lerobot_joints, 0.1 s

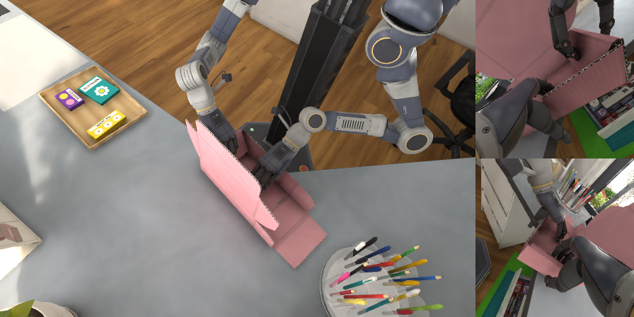R joints 29 27 -54 96 55 -83 -49, 414 -6 805, 1 9 -100, 12 99 9, 44, tips 15 19 124, 21 78 125, 4 79 126, -13 75 122, -28 76 109. L joints -84 -37 38 119 160 57 -120, 383 132 752, 22 -2 -98, -97 8 -22, 96, tips 15 13 123, 21 -106 124, 4 -108 125, -12 -106 121, -28 -103 103. Torso joints 530. Base. Camera 807 282 1554, -45 -26 -86, -65 75 11
{"right_j1.pos": 29.3, "right_j2.pos": 26.5, "right_j3.pos": -54.3, "right_j4.pos": 96.0, "right_j5.pos": 55.5, "right_j6.pos": -83.1, "right_j7.pos": -48.9, "right_grip.pos": 46, "right_thumb_x.pos": 15.1, "right_thumb_y.pos": 18.8, "right_thumb_z.pos": 124.2, "right_index_x.pos": 21.0, "right_index_y.pos": 77.5, "right_index_z.pos": 125.2, "right_middle_x.pos": 3.9, "right_middle_y.pos": 78.6, "right_middle_z.pos": 125.6, "right_ring_x.pos": -12.6, "right_ring_y.pos": 75.0, "right_ring_z.pos": 121.5, "right_little_x.pos": -27.8, "right_little_y.pos": 75.8, "right_little_z.pos": 109.1, "left_j1.pos": -84.1, "left_j2.pos": -36.7, "left_j3.pos": 37.5, "left_j4.pos": 118.8, "left_j5.pos": 159.9, "left_j6.pos": 57.5, "left_j7.pos": -120.0, "left_grip.pos": 100, "left_thumb_x.pos": 14.6, "left_thumb_y.pos": 12.5, "left_thumb_z.pos": 122.9, "left_index_x.pos": 21.0, "left_index_y.pos": -106.4, "left_index_z.pos": 123.9, "left_middle_x.pos": 4.1, "left_middle_y.pos": -108.0, "left_middle_z.pos": 125.0, "left_ring_x.pos": -12.1, "left_ring_y.pos": -106.4, "left_ring_z.pos": 121.3, "left_little_x.pos": -28.1, "left_little_y.pos": -103.2, "left_little_z.pos": 102.9, "t1.pos": 530.4, "forward.pos": 0.0, "left.pos": 0.0, "turn_left.pos": 0.0}

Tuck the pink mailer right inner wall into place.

{"right_j1.pos": 29.7, "right_j2.pos": 25.9, "right_j3.pos": -54.5, "right_j4.pos": 95.5, "right_j5.pos": 55.1, "right_j6.pos": -82.9, "right_j7.pos": -49.8, "right_grip.pos": 44, "right_thumb_x.pos": 15.1, "right_thumb_y.pos": 21.6, "right_thumb_z.pos": 124.2, "right_index_x.pos": 21.0, "right_index_y.pos": 79.6, "right_index_z.pos": 125.0, "right_middle_x.pos": 3.7, "right_middle_y.pos": 77.8, "right_middle_z.pos": 125.8, "right_ring_x.pos": -11.6, "right_ring_y.pos": 75.0, "right_ring_z.pos": 121.6, "right_little_x.pos": -27.8, "right_little_y.pos": 69.8, "right_little_z.pos": 109.1, "left_j1.pos": -84.8, "left_j2.pos": -36.4, "left_j3.pos": 38.6, "left_j4.pos": 118.1, "left_j5.pos": 162.2, "left_j6.pos": 58.1, "left_j7.pos": -121.3, "left_grip.pos": 93, "left_thumb_x.pos": 14.8, "left_thumb_y.pos": 12.5, "left_thumb_z.pos": 123.1, "left_index_x.pos": 21.0, "left_index_y.pos": -106.0, "left_index_z.pos": 124.0, "left_middle_x.pos": 4.1, "left_middle_y.pos": -99.1, "left_middle_z.pos": 127.0, "left_ring_x.pos": -12.3, "left_ring_y.pos": -106.1, "left_ring_z.pos": 121.5, "left_little_x.pos": -28.1, "left_little_y.pos": -104.2, "left_little_z.pos": 102.5, "t1.pos": 529.9, "forward.pos": -0.1, "left.pos": 0.1, "turn_left.pos": 0.0}
